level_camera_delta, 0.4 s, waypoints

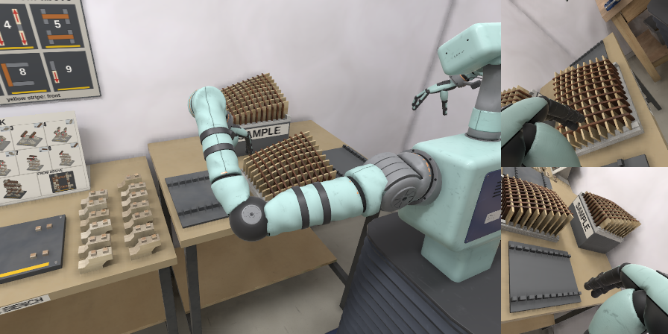R 661 389 1076, 0 100 0, -90 0 45, 81, tips 12 -11 103, 18 89 104, 3 90 105. L -17 438 768, 0 100 0, -66 0 -75, 81, tips 12 10 103, 18 -89 104, 3 -90 105. Base. Camera 658, 2 52 85, 100 -4 0

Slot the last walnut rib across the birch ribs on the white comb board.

done
